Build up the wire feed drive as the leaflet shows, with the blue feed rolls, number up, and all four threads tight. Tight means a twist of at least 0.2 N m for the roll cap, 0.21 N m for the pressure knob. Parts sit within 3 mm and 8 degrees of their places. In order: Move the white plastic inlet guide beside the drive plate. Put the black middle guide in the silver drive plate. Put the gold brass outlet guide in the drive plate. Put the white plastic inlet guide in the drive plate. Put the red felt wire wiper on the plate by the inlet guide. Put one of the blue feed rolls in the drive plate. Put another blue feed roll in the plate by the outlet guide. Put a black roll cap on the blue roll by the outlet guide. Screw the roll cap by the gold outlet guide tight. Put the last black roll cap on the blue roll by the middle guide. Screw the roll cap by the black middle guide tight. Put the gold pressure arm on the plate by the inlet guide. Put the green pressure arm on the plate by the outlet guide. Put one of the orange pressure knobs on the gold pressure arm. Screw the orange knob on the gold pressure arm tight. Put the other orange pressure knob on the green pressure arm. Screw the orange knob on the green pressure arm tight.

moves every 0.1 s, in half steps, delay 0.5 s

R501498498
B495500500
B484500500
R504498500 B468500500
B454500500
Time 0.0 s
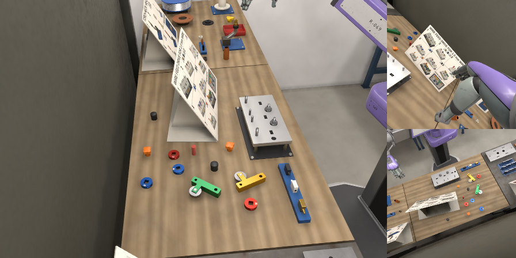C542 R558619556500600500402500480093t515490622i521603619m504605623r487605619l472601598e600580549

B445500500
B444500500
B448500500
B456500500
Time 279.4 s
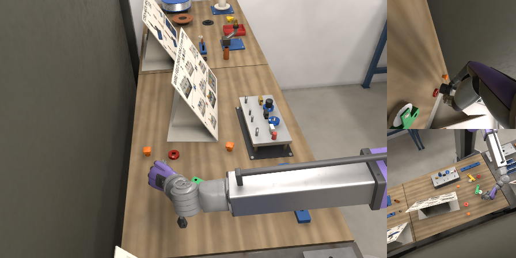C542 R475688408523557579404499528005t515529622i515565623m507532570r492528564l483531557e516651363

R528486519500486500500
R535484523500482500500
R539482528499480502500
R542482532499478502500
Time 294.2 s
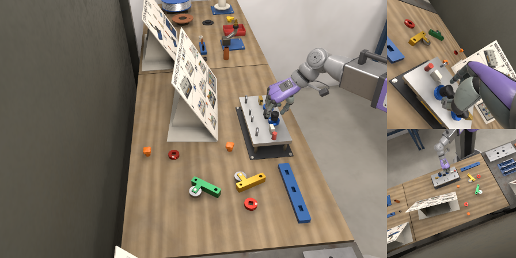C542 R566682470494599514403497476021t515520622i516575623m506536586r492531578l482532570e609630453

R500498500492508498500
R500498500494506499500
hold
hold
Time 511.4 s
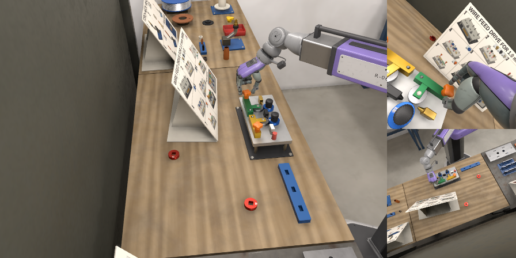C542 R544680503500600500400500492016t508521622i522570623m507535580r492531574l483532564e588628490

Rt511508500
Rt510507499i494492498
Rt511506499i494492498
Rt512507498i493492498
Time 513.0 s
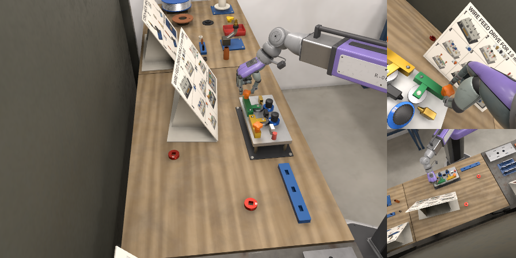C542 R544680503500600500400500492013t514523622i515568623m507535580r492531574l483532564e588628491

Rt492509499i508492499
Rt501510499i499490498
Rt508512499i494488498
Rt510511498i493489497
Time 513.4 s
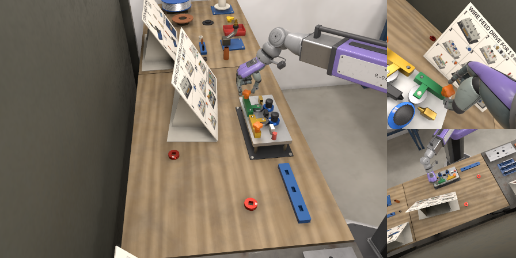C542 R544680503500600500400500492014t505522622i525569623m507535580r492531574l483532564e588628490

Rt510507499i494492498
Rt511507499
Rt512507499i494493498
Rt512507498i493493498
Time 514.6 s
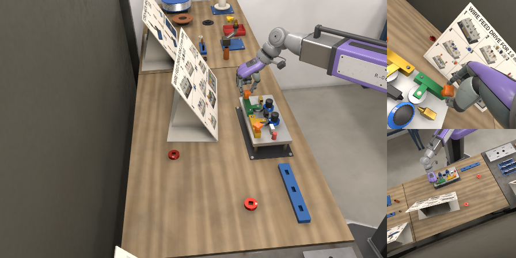C542 R544680503500600500400500492009t509526622i519565623m507535580r492531574l483532564e588628490

Rt493499500i507502500
Rt486503500i513497500
Rt484508500i515493499
Rt489509500i510492499
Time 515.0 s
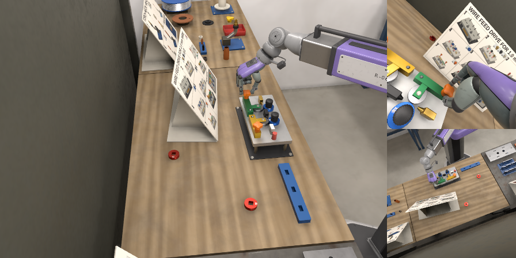C542 R544680503500600500400500492013t514523622i515568623m507535580r492531574l483532564e588628490

Rt498509500i503492499
Rt506511499i496490498
Rt509512498i492488497
Rt510508499i494492498
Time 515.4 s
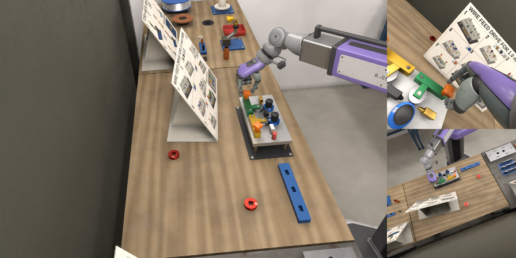C542 R544680503500600500400500492011t501524622i529567623m507535580r492531574l483532564e588628490

Rt510507499i494492498
Rt511507499i494492498
Rt512508498i494492498
Rt513508497i493492497
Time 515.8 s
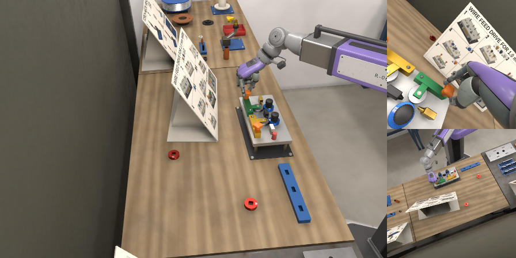C542 R544680503500600500400500492000t499532622i530559622m507535580r492531574l483532564e588628490

Rt513509497i493492497
Rt513510496i493491497
Rt511512496i494490497
Rt510512496
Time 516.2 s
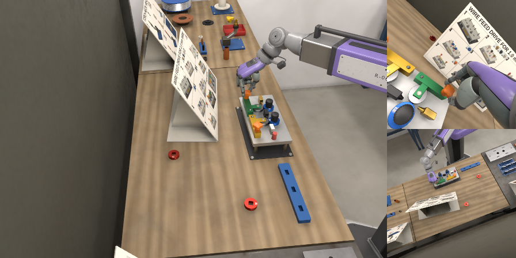C542 R544680503500600500400500492004t502529622i527561623m507535580r492531574l483532564e588628490

Rt504500500i497502500
Rt502497500i499505500
Rt501496500i500505500
Rt496498500i504503500
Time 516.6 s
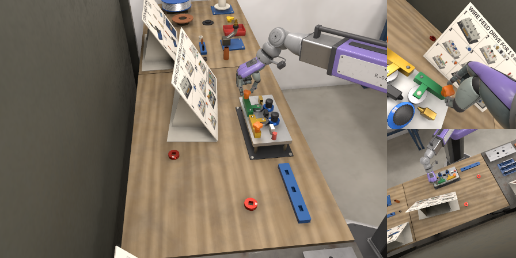C542 R544680503500600500400500492010t511525622i518565623m507535580r492531574l483532564e588628491

Rt489501500i510499500
Rt484506500i515494500
Rt486508500i513492500
Rt494509499i506492499
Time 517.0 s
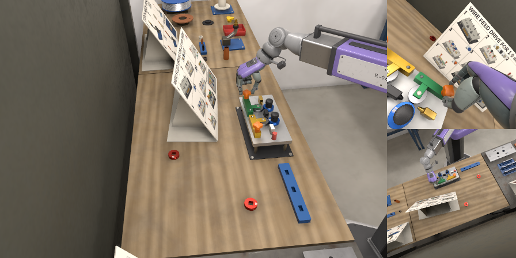C542 R544680503500600500400500492015t514522622i516569623m507535580r492531574l483532564e588628490

Rt503510499i498490498
Rt509512499i494488498
Rt511508500i494491498
Ri494492498
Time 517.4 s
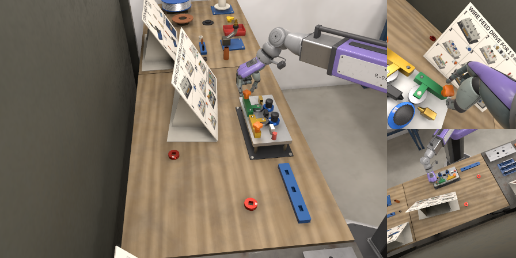C542 R544680503500600500400500492009t498526622i531565623m507535580r492531574l483532564e588628490

Rt511508499i494492498
Rt511508498i493492498
Rt513508497i493492497
Rt513508497i492492497
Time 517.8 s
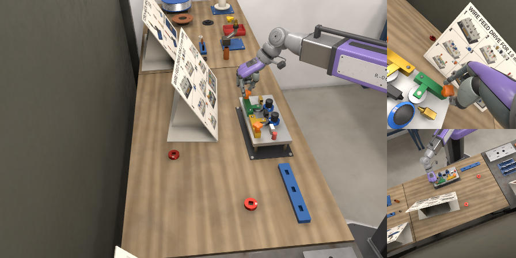C542 R544680503500600500400500492000t499531622i531559622m507535580r492531574l483532564e588628490

Rt514510497i493491497
R501500498t512511496i493490497
Rt511512496
Rt505500499i496501500
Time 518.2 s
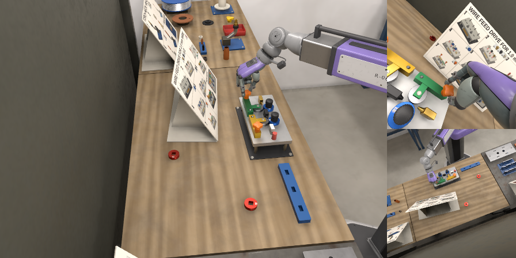C542 R544680503500600500400500492005t502528622i526562623m507535580r492531574l483532564e588628490

Rt503498500i499503500
Rt502496500i500505500
Rt499497500i502504500
Rt492500500i508501500
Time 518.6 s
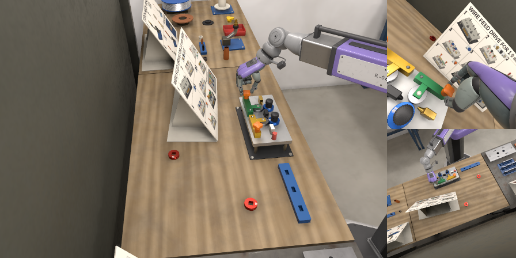C542 R544680503500600500400500492010t512525622i517565623m507535580r492531574l483532564e588628490

Rt485504500i513496500
Rt484508500i515492500
Rt490509500i509492500
Rt499510500i501491499
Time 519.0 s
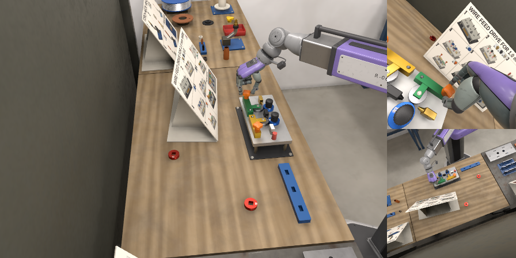C542 R544680503500600500400500492016t514521622i516570623m507535580r492531574l483532564e588629490

Rt507511499i495489498
Rt510512498i493488497
Rt510508499i494492498
Rt511507499
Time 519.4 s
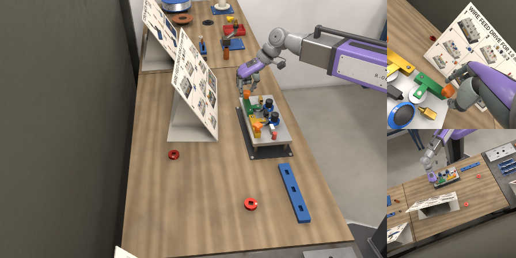C542 R544680503500600500400500492006t497528622i533564623m507535580r492531574l483532564e588629490

Rt512507498i494492498
Rt512507498i493492498
Rt513508497i492492497
Rt514510497i493492497
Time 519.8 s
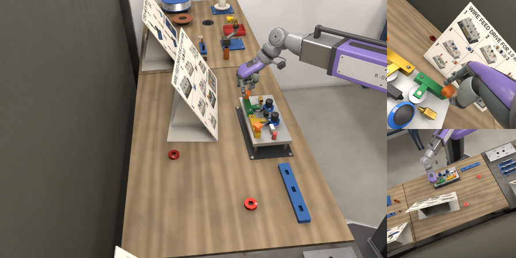C542 R544681503500600500400500492000t499532622i530559622m507535580r492531574l483532564e588629490

Rt514511497i494491497
Rt513512496i495489497
hold
Rt504499499i497502500
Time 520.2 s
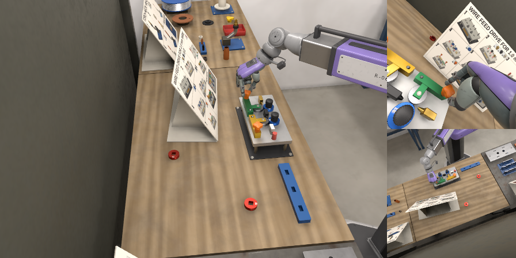C542 R543681503500600500400500491006t503527622i525562623m507535580r492531574l483532564e588629490

Rt502496500i499505500
Rt500496500
Rt495498500i505502500
Rt488502500i512498500
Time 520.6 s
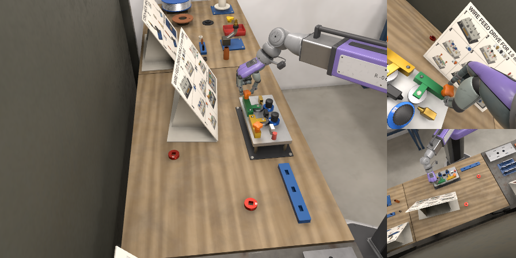C542 R544681503500600500400500492010t513525622i516566623m507535580r492531574l483532564e588629491

R500500500t484507500i516494500
Rt486509500i512493500
Rt495509500i504491499
Rt504511499i496489498
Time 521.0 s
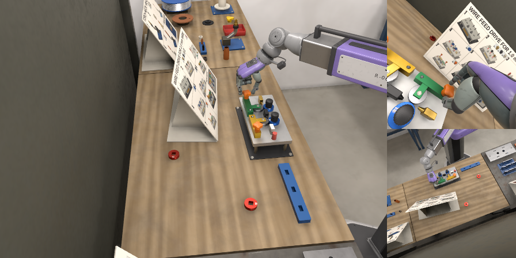C542 R544680503500600500400500492017t513521622i517570623m507535580r492531574l483532564e588629490

Rt510512498i493488497
Rt511508499
Ri495492498
Rt511507499i494492498
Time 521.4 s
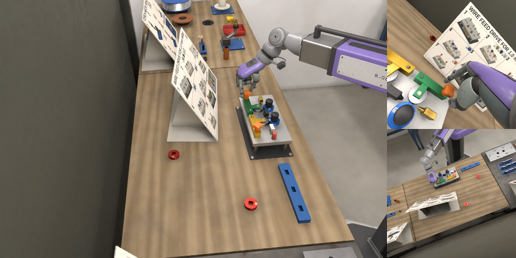C542 R544681503500600500400500492004t496529622i533563623m507535580r492531574l483532564e588629490

Rt512507498i493493498
Rt513507498i492492498
Rt513508497i492492497
Rt514510497i493491497
Rt513512496i494490497
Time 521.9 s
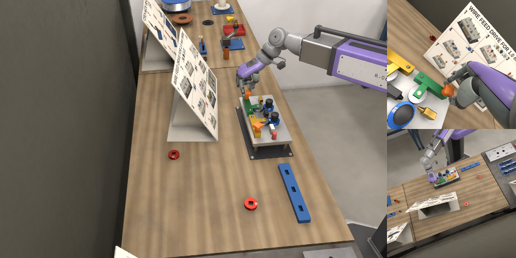C542 R544681503500600500400500492001t500531622i530560622m507535580r492531574l483532564e588629491

Rt511513496
Rt506500500i497501500
Rt503497500i499503500
Rt502496500i499504500
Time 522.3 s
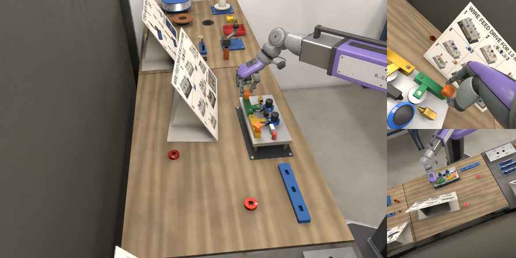C542 R544681503500600500400500491008t506526622i522564623m507535580r492531574l483532564e588629491

Rt498498500i503503500
Rt491501500i510500500
Rt485505500i515496500
Rt485508499i514492499
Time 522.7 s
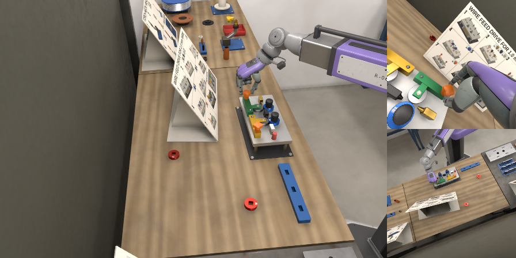C542 R544681503500600500400500492012t513524622i516567623m507535580r492531574l483532564e588629491

Rt492509499i507492499
Rt501510500i499491499
Rt508512499i494489498
Rt509511498i493488497
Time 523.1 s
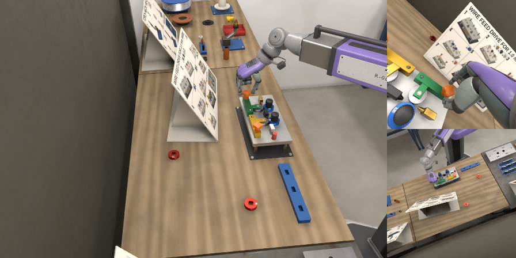C542 R544681503500600500400500492015t508522622i523570623m507535580r492531574l483532564e588629490

Rt510507499i494492498
Rt510507499
Rt512507499i494493498
Rt512507498i493492498
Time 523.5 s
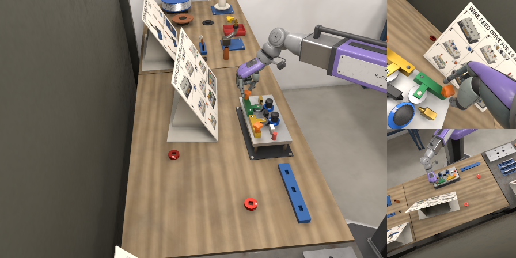C542 R544681503500600500400500492000t498532622i531559622m507535580r492531574l483532564e588629490

Rt513508497i492492497
Rt514509497i493491497
Rt513511496i494490497
Rt511512496i495490497
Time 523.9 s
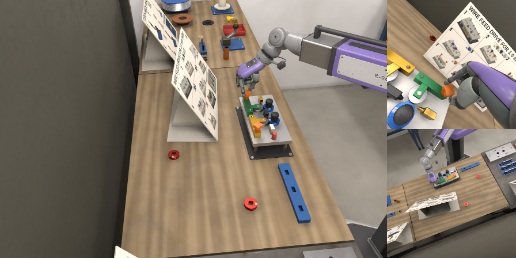C542 R544681503500600500400500492002t500531622i529560622m507535580r492531574l483532564e588629490

Rt509513496
Rt504499500i498503500
Rt502496500i500505500
Rt500496500i501505500
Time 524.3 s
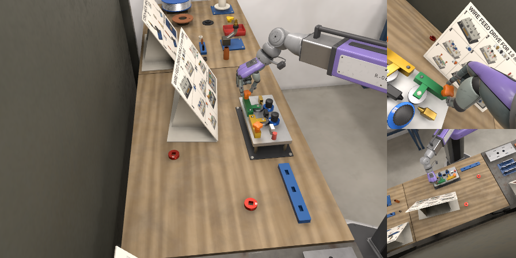C542 R544681503500600500400500492009t508526622i521564623m507535580r492531574l483532564e588629491

Rt494499500i507502500
Rt487503500i513497500
Rt484508500i515493500
Rt488509500i510492500
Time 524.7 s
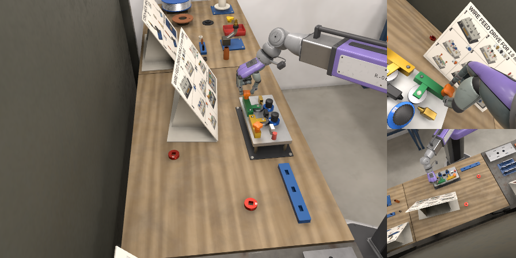C542 R544681503500600500400500492013t514523622i515567623m507535580r492531574l483532564e588629491

Rt497509499i503491499
Rt506511499i496489498
Rt510512498i493488497
Rt510508500i494492498
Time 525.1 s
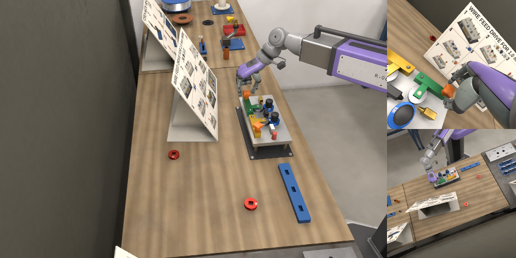C542 R544681503500600500400500492014t505523622i526569623m507535580r492531574l483532564e588629490

Rt510507499
Rt511507499i494493498
Rt512507498i493493498
R501500498t513507497i492493497
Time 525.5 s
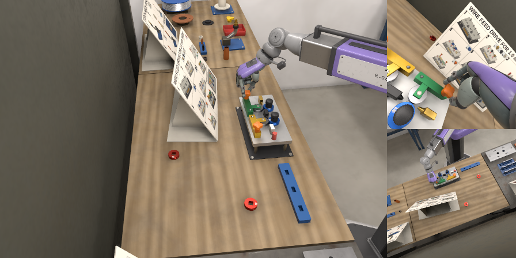C542 R544681503500600500400500492000t498532622i531558622m507535580r492531574l483532564e588629490

Rt513509497i492492497
Rt513510497i493491497
Rt512511497i495490498
Rt510512496i497489498
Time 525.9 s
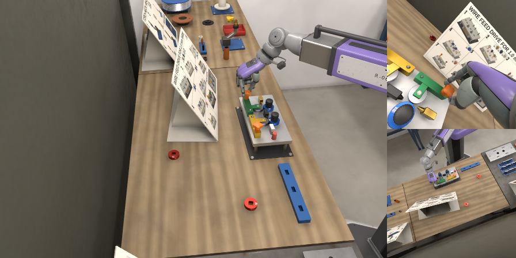C542 R544681503500600500400500492002t501530622i528560622m507535580r492531574l483532564e588629490

Rt504499500i497501500
Rt503496500i499504500
Rt501496500i500505500
Rt497498500i505503500
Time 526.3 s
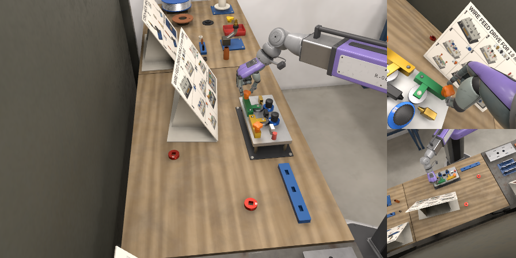C542 R544681503500600500400500492009t509526622i519565623m507535580r492531574l483532564e588629490

Rt489501500i511499500
Rt484506499i515495499
Rt486509499i513493499
Rt494509499i506492499
